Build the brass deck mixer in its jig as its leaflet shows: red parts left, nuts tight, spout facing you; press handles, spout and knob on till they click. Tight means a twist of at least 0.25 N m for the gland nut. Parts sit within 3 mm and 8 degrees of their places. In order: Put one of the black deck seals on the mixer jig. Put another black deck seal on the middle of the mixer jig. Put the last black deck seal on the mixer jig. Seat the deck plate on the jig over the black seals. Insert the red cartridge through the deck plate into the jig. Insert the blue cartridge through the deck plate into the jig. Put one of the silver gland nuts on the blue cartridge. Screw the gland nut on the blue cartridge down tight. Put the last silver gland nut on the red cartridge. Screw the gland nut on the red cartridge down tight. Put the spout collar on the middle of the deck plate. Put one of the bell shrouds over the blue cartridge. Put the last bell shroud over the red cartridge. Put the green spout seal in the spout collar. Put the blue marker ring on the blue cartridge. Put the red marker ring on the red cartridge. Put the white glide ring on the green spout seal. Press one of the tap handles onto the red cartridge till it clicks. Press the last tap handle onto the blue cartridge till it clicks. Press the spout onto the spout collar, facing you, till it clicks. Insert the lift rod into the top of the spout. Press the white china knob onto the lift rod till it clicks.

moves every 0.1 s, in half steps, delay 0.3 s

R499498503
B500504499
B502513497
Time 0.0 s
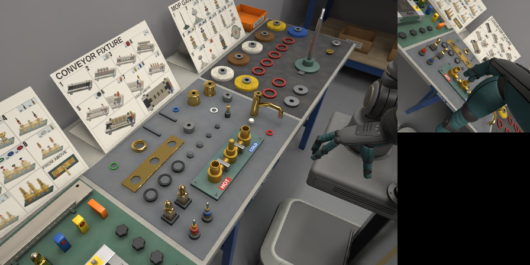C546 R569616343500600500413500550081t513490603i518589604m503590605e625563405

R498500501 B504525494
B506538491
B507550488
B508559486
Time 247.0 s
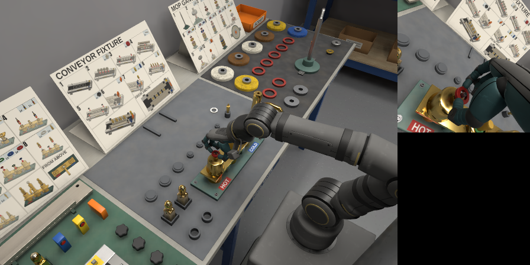C546 R510663388491599491428500569011t514522590i515555592m505537557e602616336

R501524502
R499518503
hold
Rt501501500i500496498m500501499
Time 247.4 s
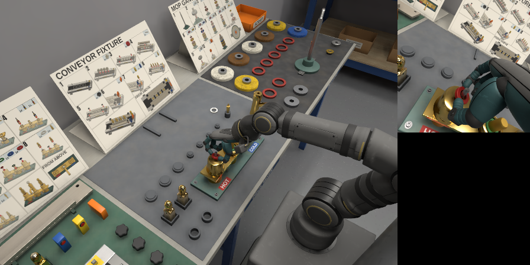C546 R510666388480596479427500569011t514522590i515555592m505537557e605616339

hold
hold
Ri500498499
Rt499500500i500500501m500499501
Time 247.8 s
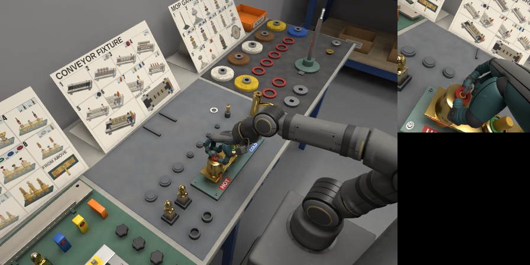C546 R510667388479596479428500569012t515522591i515555592m505537556e606616339

Rt499499500i500501501
Rt499498499i500502500
Rt499497499i500503499
Rt499497500i500503500
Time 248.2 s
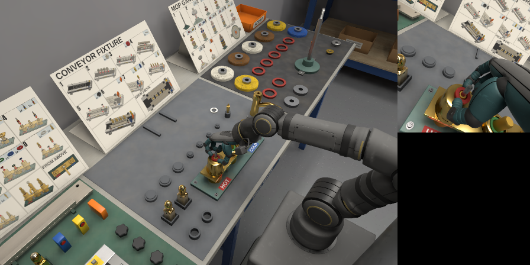C546 R510667388480596479428500569012t515521591i514556592m505537556e606616339

Rt499497500i499505500m500500502
Rm500500504
Rm500500504
Rm500500504
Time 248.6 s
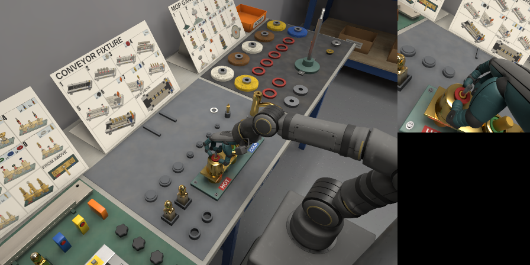C546 R510667388480596479428500569017t514518591i514559592m505536557e606616339

hold
hold
R501468502t499496500i499503499
R500440504
R500424524501502497500i500503500
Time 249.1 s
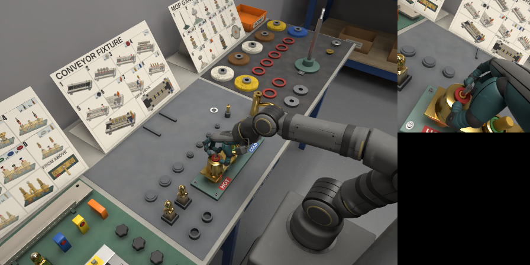C546 R510667388480596479428500569020t514517590i514562592m505536562e606616339

R499432549503504496500t500499500
R499464589506508493500
R500498617509510491500
R500530637510512489500
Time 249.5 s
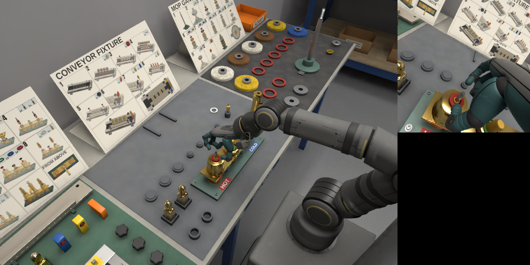C546 R510659389480596479428500569025t513513590i513565591m505536562e604615339

R501550643510514489500
R501562645510514489500
R503568644513514490500
R503570644513512490500
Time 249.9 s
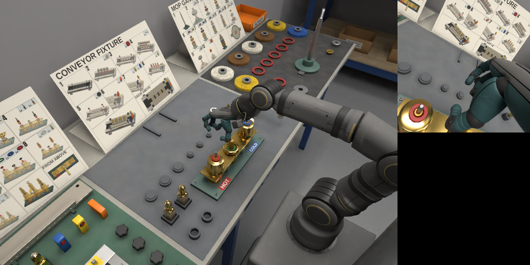C546 R511658407484597484431501573025t513513590i514565592m505536562e595611347

R502570642513512490500
R501568643513512490500
R501568643513514490500
R501568643513514490500
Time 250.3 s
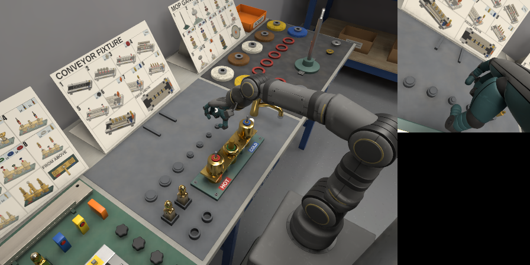C546 R511668429489599490437501577025t513513590i514565592m505536562e584609358

R502568641513514490500
R501564630511512490500
R501554610509510491500
R502538574508506494500
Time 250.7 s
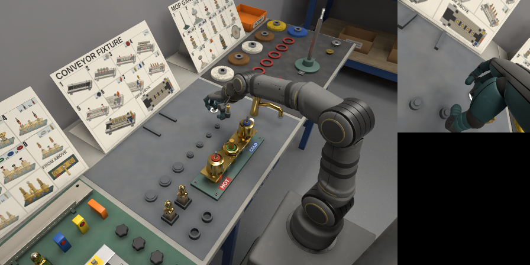C546 R512679451494600496442500582025t513513590i514565592m505536562e573612373

hold
R500508515
hold
hold
